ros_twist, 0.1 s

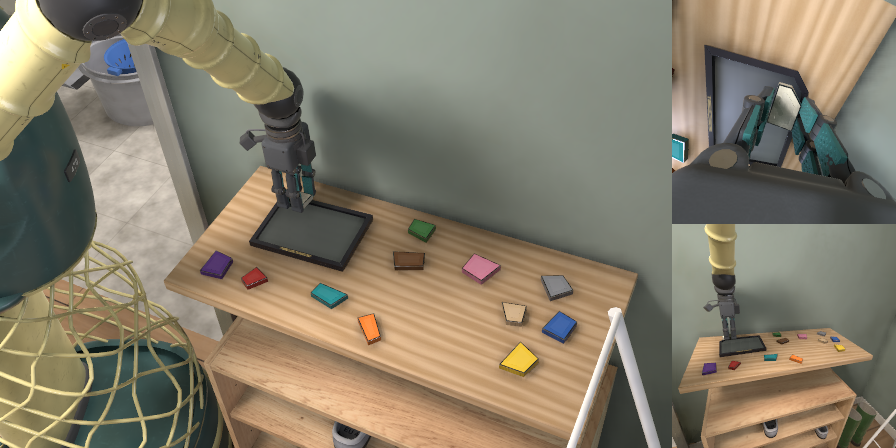R 579 55 52, 0 0 -100, 38 92 0, 36. Base. Camera 840 -1040 1076, -12 70 -71, 99 8 -10

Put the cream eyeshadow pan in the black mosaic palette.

twist: {linear: {x: 0.005, y: 0.007, z: -0.004}, angular: {x: 0.00, y: 0.00, z: 0.00}}
gripper: {position: 0.032}
cmd_vel: {linear: {x: 0.000, y: 0.000}, angular: {z: 0.00}}
